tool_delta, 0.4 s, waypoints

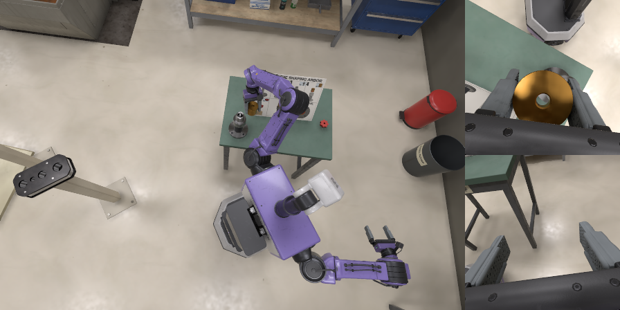R 836 1334 8, 0 46 89, 100 0 0, 94. L 152 1170 634, 9 90 -43, -98 1 -20, 62. Base. Camera 1448, 3 95 30, 100 -3 0

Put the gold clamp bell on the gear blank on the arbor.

R500501500501500500500 L498562490500501498490 B500500500
